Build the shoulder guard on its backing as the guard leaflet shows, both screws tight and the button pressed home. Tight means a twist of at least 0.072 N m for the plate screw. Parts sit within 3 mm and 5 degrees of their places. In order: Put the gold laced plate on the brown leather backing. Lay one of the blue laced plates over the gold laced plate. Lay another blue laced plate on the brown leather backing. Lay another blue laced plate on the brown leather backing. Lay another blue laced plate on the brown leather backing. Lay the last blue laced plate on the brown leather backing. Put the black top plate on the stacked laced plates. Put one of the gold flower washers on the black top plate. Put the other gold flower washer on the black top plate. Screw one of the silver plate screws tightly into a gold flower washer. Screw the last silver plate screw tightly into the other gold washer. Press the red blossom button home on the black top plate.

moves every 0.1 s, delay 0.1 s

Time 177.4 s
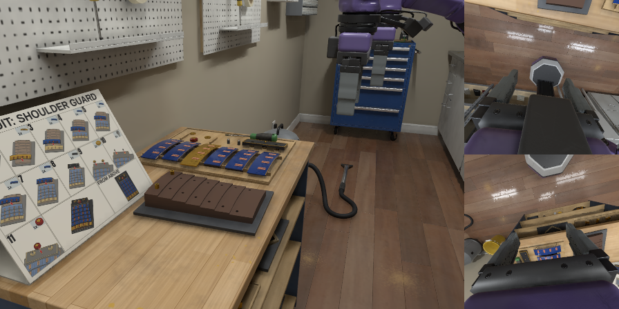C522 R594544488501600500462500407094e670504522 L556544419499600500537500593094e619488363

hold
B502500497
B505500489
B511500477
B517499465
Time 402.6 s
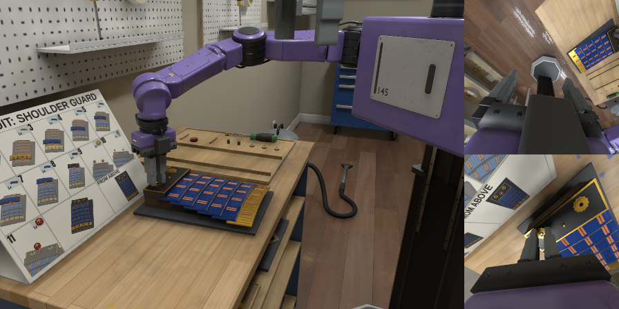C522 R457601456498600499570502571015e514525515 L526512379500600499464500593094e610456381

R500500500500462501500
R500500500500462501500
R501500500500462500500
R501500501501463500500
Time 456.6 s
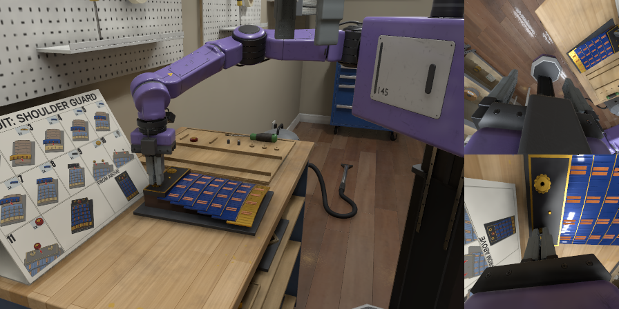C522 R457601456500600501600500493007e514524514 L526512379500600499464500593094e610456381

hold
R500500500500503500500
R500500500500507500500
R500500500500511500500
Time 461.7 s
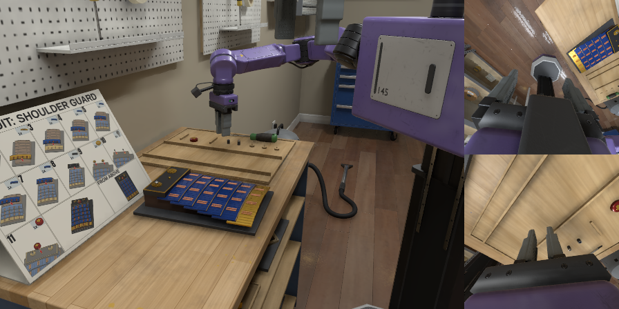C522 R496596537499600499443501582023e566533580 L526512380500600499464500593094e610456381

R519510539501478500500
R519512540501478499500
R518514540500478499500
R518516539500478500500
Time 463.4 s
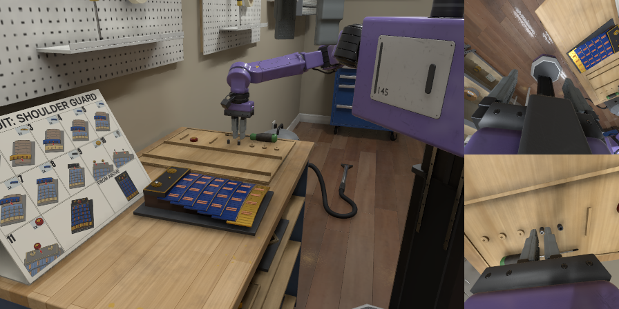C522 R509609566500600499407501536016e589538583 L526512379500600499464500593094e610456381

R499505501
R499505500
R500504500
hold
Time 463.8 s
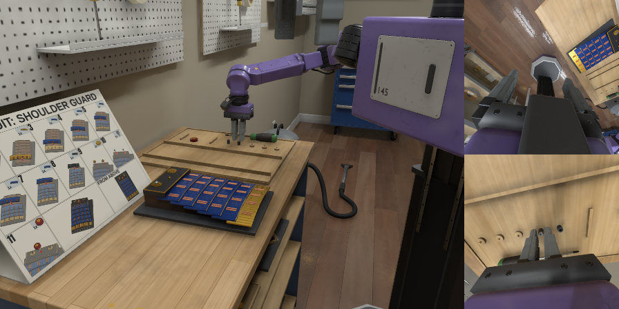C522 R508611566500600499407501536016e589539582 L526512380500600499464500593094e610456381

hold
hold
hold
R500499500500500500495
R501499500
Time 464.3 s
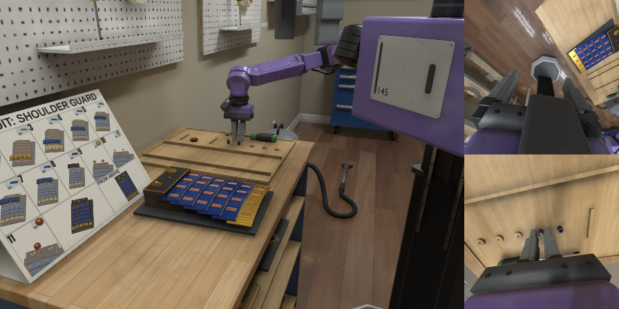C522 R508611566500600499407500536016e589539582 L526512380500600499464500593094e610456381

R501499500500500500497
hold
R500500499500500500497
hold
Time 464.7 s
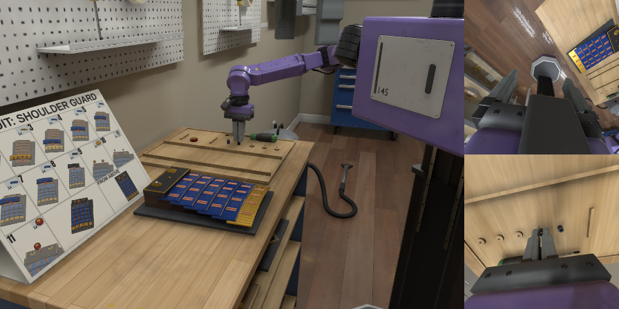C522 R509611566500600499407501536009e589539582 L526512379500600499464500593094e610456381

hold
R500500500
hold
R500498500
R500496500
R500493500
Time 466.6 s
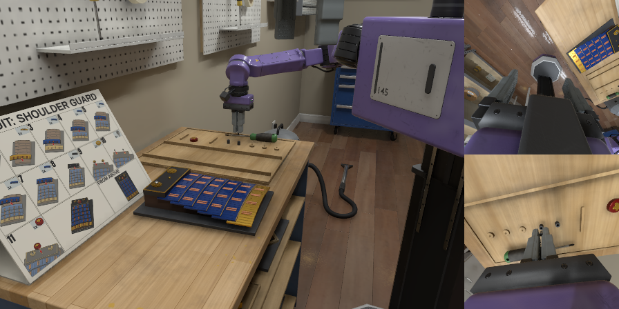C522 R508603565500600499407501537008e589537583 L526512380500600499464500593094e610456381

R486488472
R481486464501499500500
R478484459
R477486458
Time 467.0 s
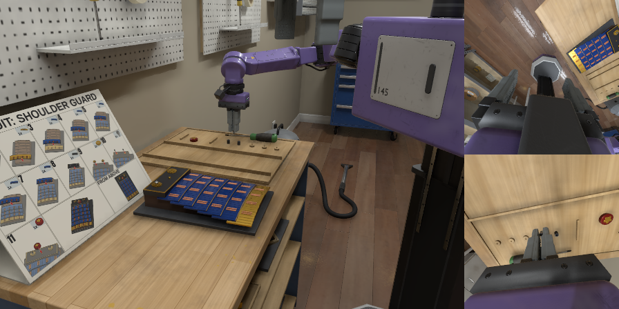C522 R503598556500600499407500536008e583536583 L526512380500600499464500593094e610456381

R478488458
R479491459499499500500
R479493459
R479495459
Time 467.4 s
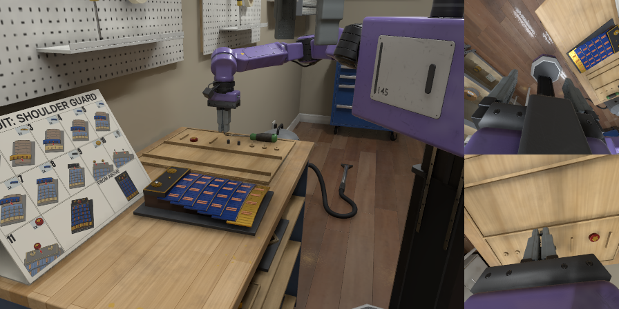C522 R495594541500600500406501535008e569532581 L526512380500600499464500593094e610456381

R478496458500499500500
R477496457500498500500
R476497455
R476498455
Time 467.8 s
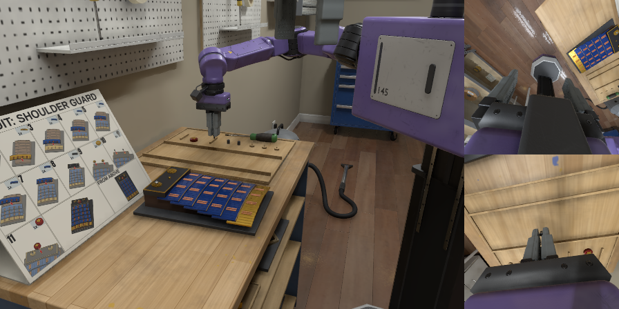C522 R487593526501600500406501534008e554526577 L526512380500600499464501593094e610456381

R476499455499499501500
R476499456
R476499456499499501500e464490468
R476498457
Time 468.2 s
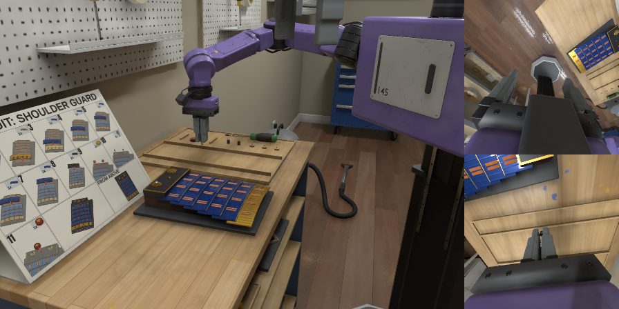C522 R479593510501600500406501533008e540519567 L526512380500600499464500593094e610456381

R477498457500498501500
R477498457
R478499457
R479501458499499500500
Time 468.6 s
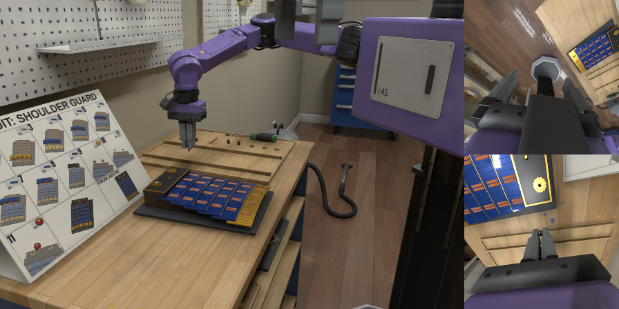C522 R471592494500600500405500531008e528516554 L526512380500600499464501593094e610457381

R482506462
R485512468
R488514476
R491512483
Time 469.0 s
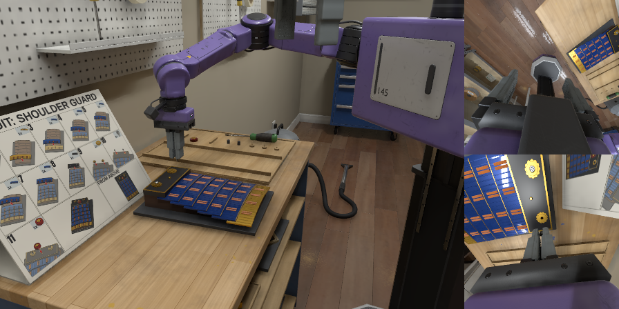C522 R465595481501600500405501530008e520516541 L526512379500600499464500593094e610457381

R495507491
hold
hold
hold
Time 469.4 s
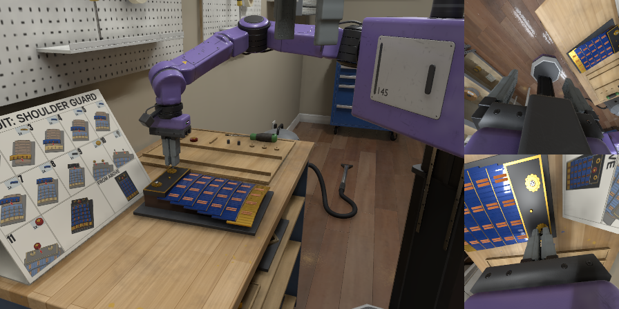C522 R463597477500600499405501530008e518518535 L526512379500600499464500593094e610457381

hold
hold
R499501500
R498502499
R498503499500500501500
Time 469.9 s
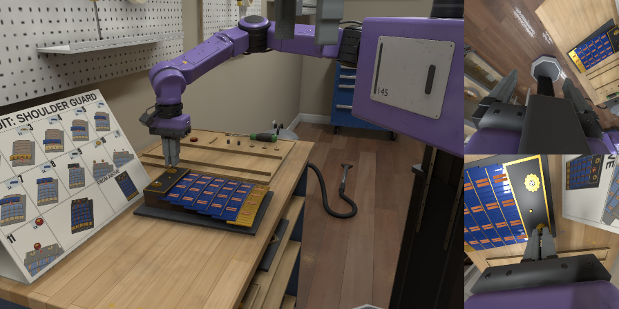C522 R463597478500600499405500530008e518518536 L526512379500600499464500593094e610457381

R498503499
hold
hold
hold
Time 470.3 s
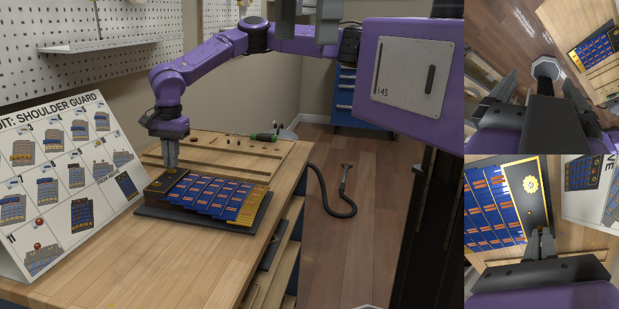C522 R462598477499600499405500530008e518519535 L526512379500600499464500593094e610457381

hold
hold
R501500499
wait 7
R500501500
R500502500
hold
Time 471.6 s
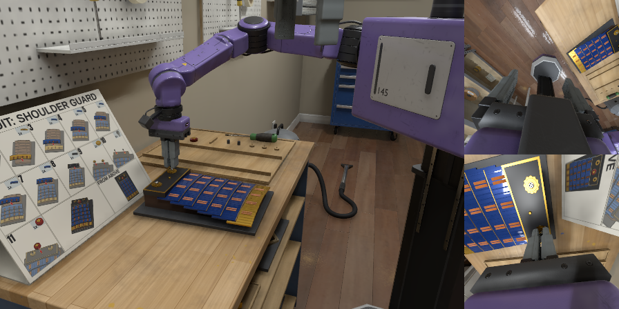C522 R463598477499600499405500530008e518519535 L526512379500600499464500593094e610457381

R500502500
hold
R501502500
R501502500
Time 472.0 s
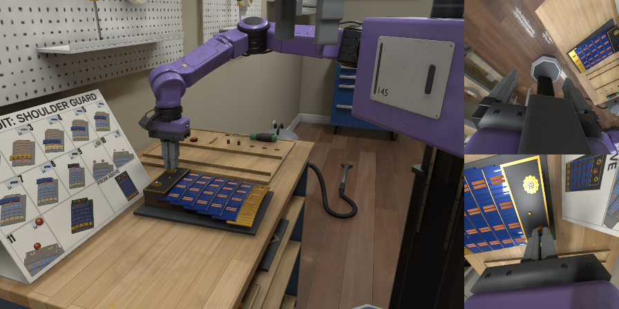C522 R463599477499600499405500530008e518519535 L526512379500600499464500593094e610457381

hold
R500502500
hold
R499502500
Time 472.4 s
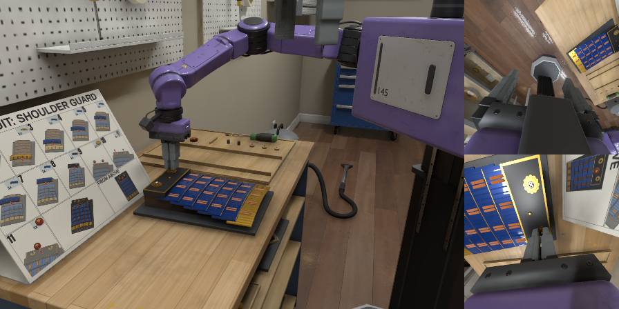C522 R463600477499600499405500530008e518519535 L526512379500600499464500593094e610457381

R499502500
hold
hold
R499501500
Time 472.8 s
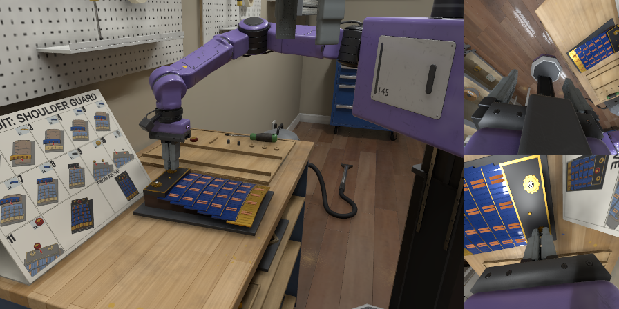C522 R463600477499600499405500530008e518520535 L527512379500600499464500593094e610457381

hold
hold
hold
hold
hold
hold
hold
R500501500
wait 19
R500501500500503500500
R500501500500510500500
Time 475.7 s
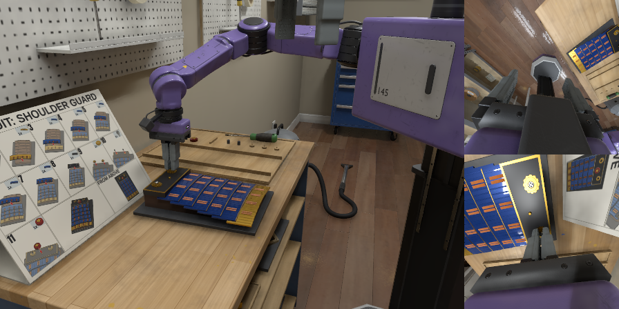C522 R463600477499600499405500530008e518519535 L526512379500600499464500593094e610457381

R500501500500515500500
R500501500500518500500
R500501500500519500500
R500501500500519500500
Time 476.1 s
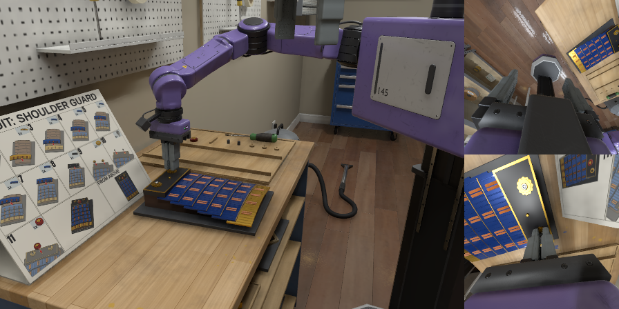C522 R463600477499600499410500544008e518520535 L526512379500600499464500593094e610457381

R500501500500519500500
R500501500500519500500
R500501500500520500500
R500501500500520500500
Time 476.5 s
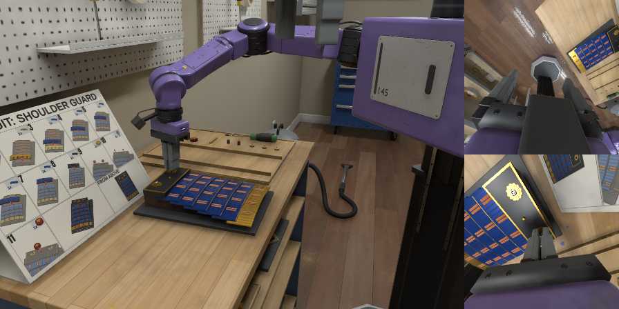C522 R463600477499600499423500563008e518520535 L526512380500600499464500593094e610457381

R500501500500519500500
R500501500500519500500
R500501500500519500500
R500501500500519500500
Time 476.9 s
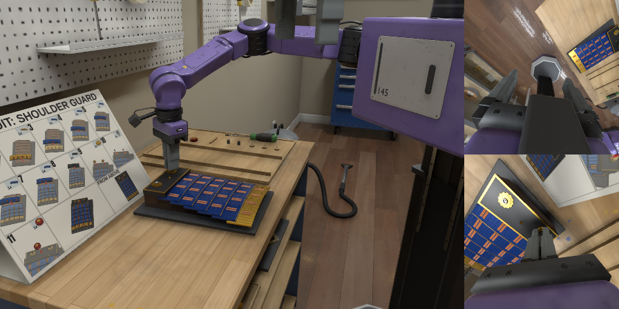C522 R463600477499600500440500580008e518520535 L526512380500600499464500593094e610457381

R500501500500519500500
R500501500500519500500
R500501500499519500500
R500501500499519500500
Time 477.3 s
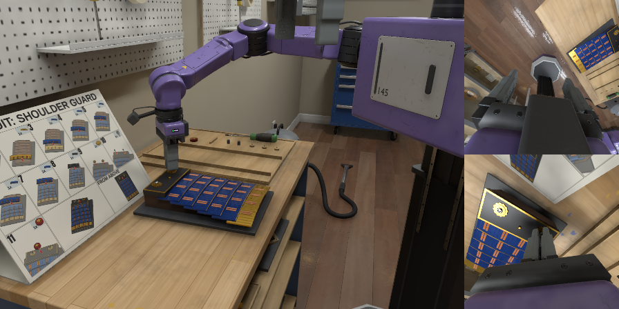C522 R463600477499600500460500592008e518521535 L526512379500600499464500593094e610457381

R500501500500515500500
R500501500500509500500
hold
hold
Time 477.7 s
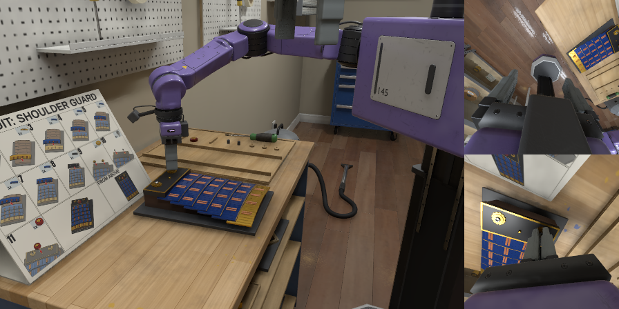C522 R463600477499600500478500597008e518521535 L526512380500600499464500593094e610457381

hold
R500501500500508500500
R500501500500522500500
R500501500500536500500
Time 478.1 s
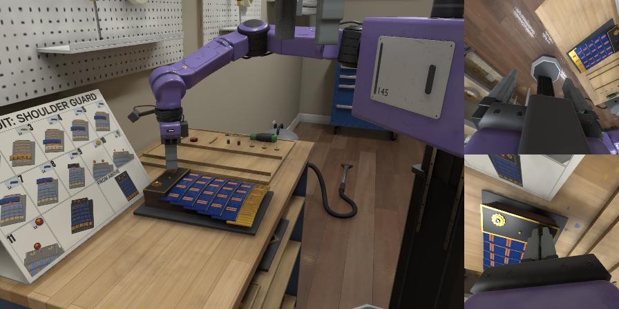C522 R463600477499600499483500599008e518521535 L526512379500600499464500593094e610457381

R500501500500543500500
R500501500500544500500
R500501500500544500500
R500501500500544500500
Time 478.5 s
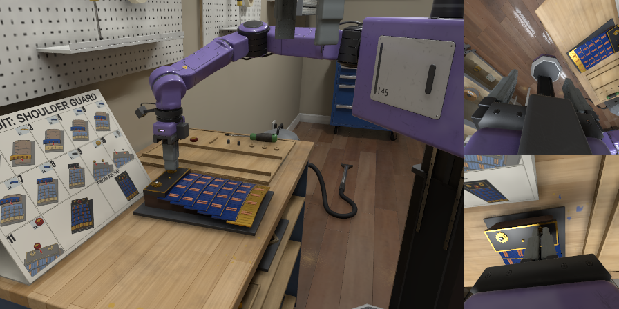C522 R463600477498600500533500594008e518522536 L526512379500600499464500593094e610457381

R500501500500545500500
R500501500500544500500
R500501500500544500500
R500501500500544500500
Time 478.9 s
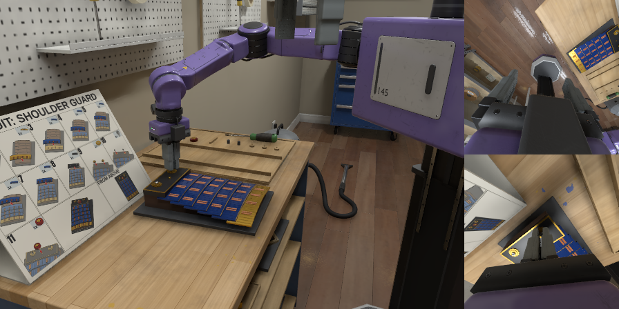C522 R463600477499600501573500568008e518522536 L526512379500600499464500593094e610457381

R500501500500544500500
R500501500500544500500
R500501500500544500500
R500501500500544501500
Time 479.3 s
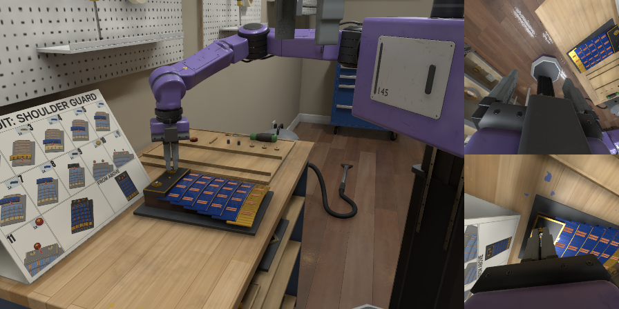C522 R463600476499600501599500515008e518523536 L526512379500600499464500593094e610457381

R500501500500544501500
R500501500500544500500
R500500500499544500500
R500500500499536500500
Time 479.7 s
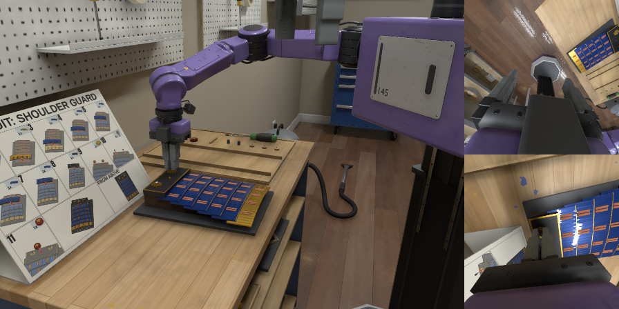C522 R463600476500600502592501462008e518524536 L526512379500600499464500593094e610457381

R500500500500522500500
hold
R500500500500502500500
hold
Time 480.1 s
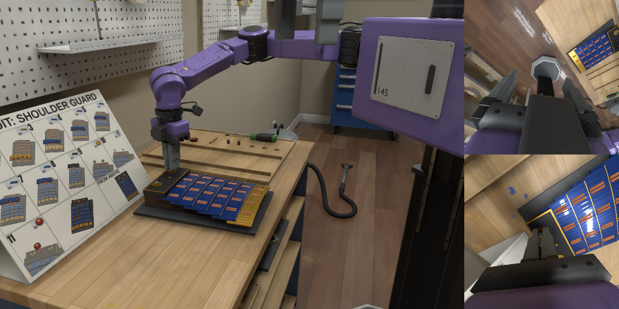C522 R463600476500600502579501439008e518525537 L526512379500600499464500593094e610457381

hold
hold
R500500500500500500507
hold
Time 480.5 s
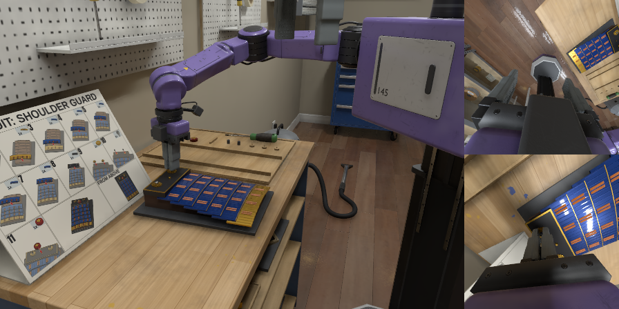C522 R463600476500600501579501439009e518525537 L526512379500600499464500593094e610457381

hold
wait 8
R500500500500493500500
R500500500500481500500
R500500500500469500500
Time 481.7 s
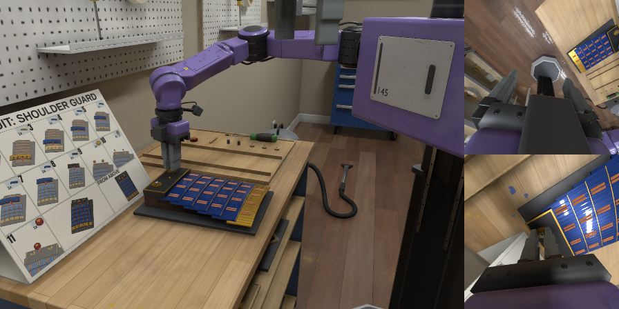C522 R463600476500600501582501442015e518525537 L526512379500600499464500593094e610457381

R500500500500464500500
R500500500500462500500
R500499499500463500500
R500499500501462500500
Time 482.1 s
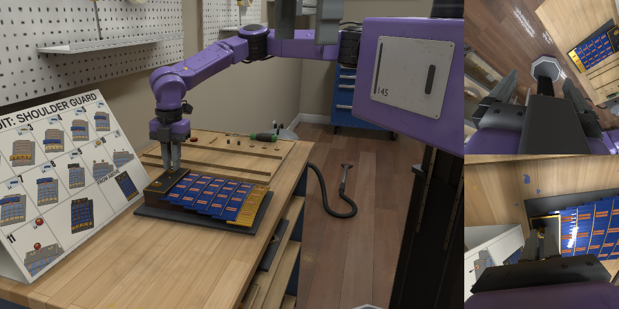C522 R463600476499600501598501482015e518524537 L526512379500600499464500593094e610457381

R500500500501463500500
R500500500500462500500
R500500500500463500500
R501500500500462500500
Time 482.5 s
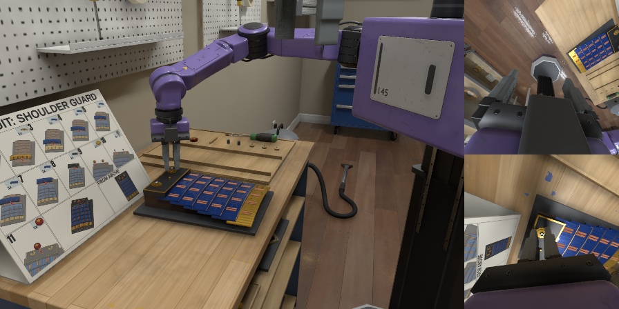C522 R463600476499600501596501528015e518523536 L526512379500600499464500593094e610457381

R501500500500463500500
R501499499500462500500
R500500499500463500500
R500500500501462500500
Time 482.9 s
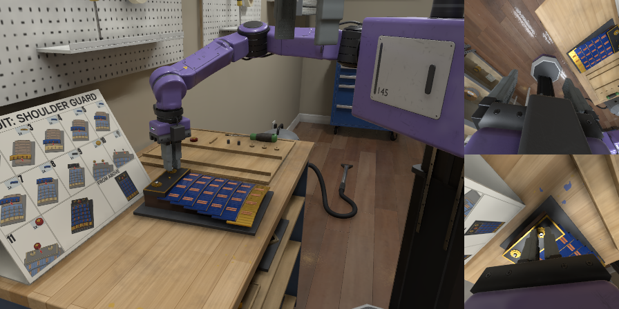C522 R464600477498600501573501568015e518522536 L526512379500600499464500593094e610457381

R499500500500463500500
R500499500500462500500
R500500500500463500500
R500500500500462500500
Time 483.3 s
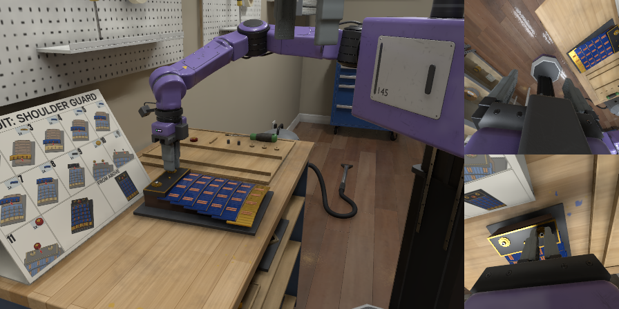C522 R463600477498600500535500594015e518521535 L526512379500600499464500593094e610457381

R500500500500463500500
R500499500500463500500
R500500500501463500500
R500500500501462500500
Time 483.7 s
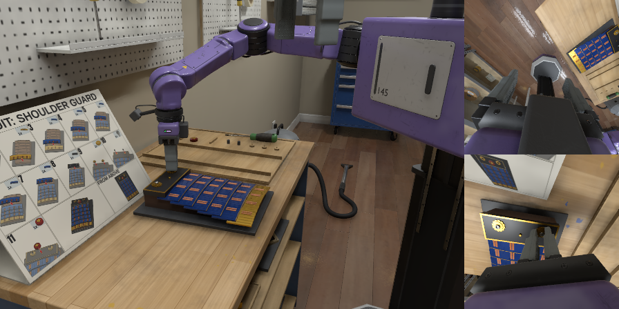C522 R463600477499600500495500600015e518520535 L526512379500600499464500593094e610457381

R500500500500462500500
R500500500500462500500
R500500500500463500500
R500500500500463500500
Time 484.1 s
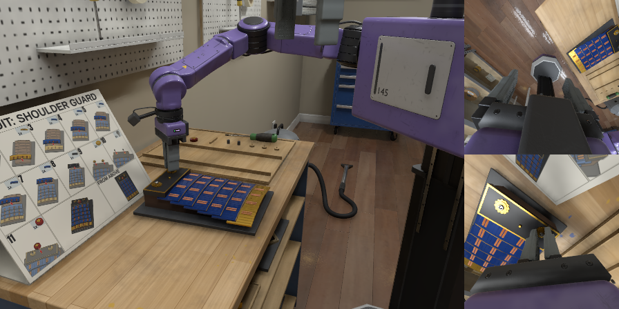C522 R463600477499600499445500584015e518519535 L526512379500600499464500593094e610457381

R500499500500470500500
R500499500500481500500
hold
hold
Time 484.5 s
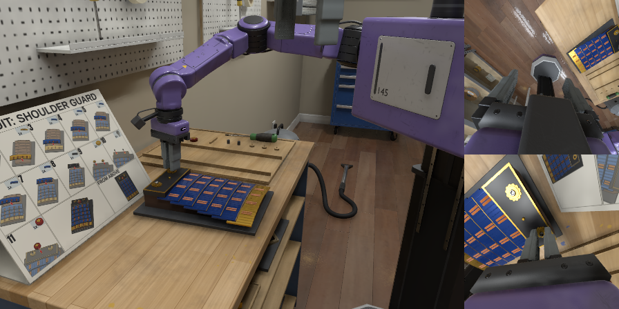C522 R463600477499600499421500561015e518518535 L526512379500600499464500593094e610457381

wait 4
R500500500500500500496
hold
R500500500500500500497
R500500500500500500497
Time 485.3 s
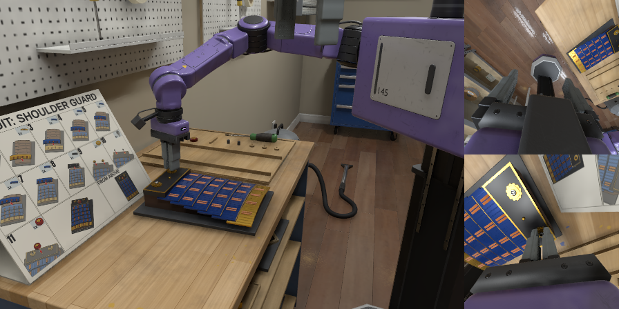C522 R463600477499600499421500561011e518518535 L526512379500600499464500593094e610457381

hold
hold
hold
R500500500500500500497
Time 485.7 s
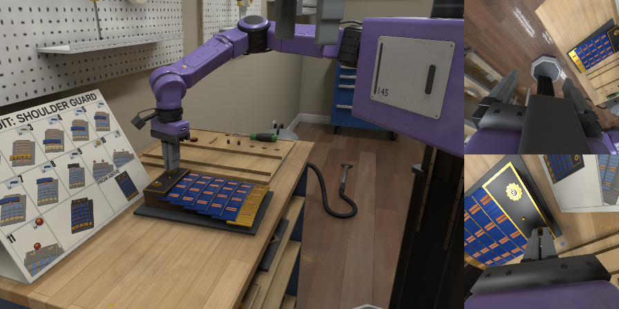C522 R463600477499600499421500561009e518518535 L526512379500600499464500593094e610457381

R500500500500500500506
hold
hold
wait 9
R500500501500509500500
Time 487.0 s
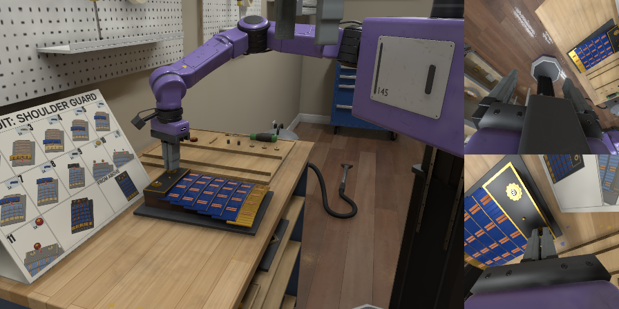C522 R463600477499600499421500561008e518518535 L526512379500600499464500593094e610457381

R500500501500525500500
R500500501500540500500
R500500500500547500500
R500500500500548500500
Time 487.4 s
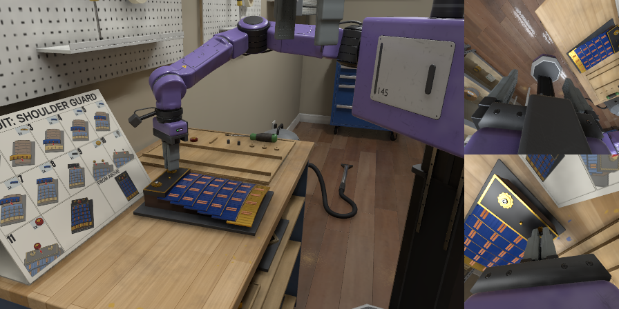C522 R463600477499600499444500583008e518519535 L526512379500600499464500593094e610457381

R500500500500548500500
R500500500500548500500
R500500500500549500500
R500500500500549500500
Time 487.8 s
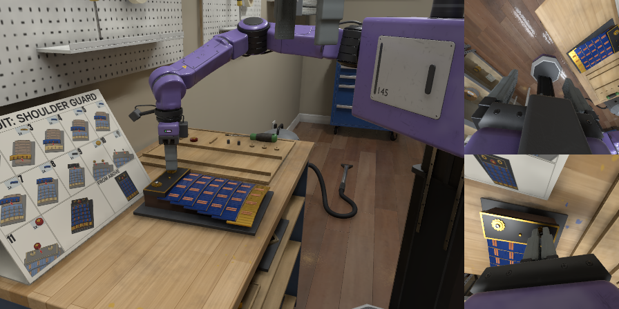C522 R463600477499600500500500600008e518519535 L526512379500600499464500593094e610457381

R500500500500549500500
R500500500500548500500
R500500500500548501500
R500500500500548501500
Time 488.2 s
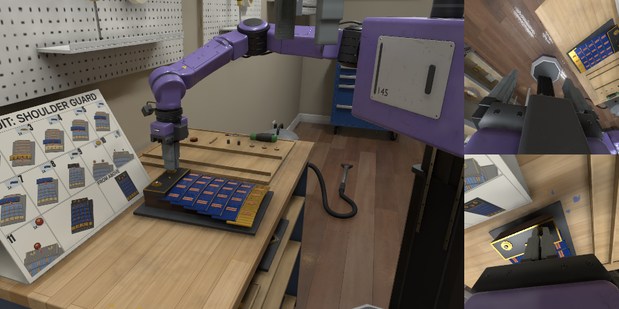C522 R463600477499600501557500582008e518520535 L526512380500600499464500593094e610457381

R500500500500549500500
R500500500499549500500
R500500500499548500500
R500500500500548500500
